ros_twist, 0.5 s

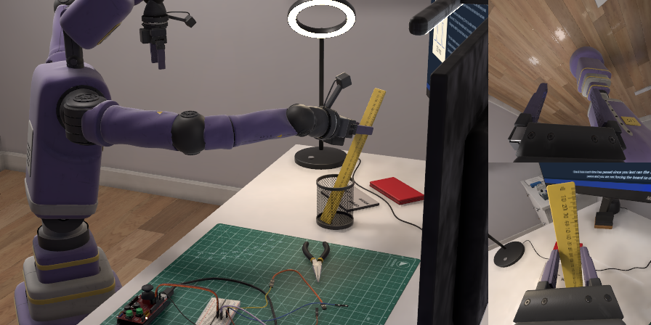R 625 -304 202, 91 27 -30, 29 -96 0, 33. L 319 258 259, 0 0 -100, 0 -100 0, 68. Camera -144 -1784 753, 30 89 -35, 94 -33 -3

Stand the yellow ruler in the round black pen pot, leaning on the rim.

right_twist: {linear: {x: 0.001, y: 0.000, z: -0.002}, angular: {x: 0.00, y: 0.00, z: 0.00}}
right_gripper: {position: 0.053}
left_twist: {linear: {x: 0.000, y: 0.000, z: 0.000}, angular: {x: 0.00, y: 0.00, z: 0.00}}
left_gripper: {position: 0.068}
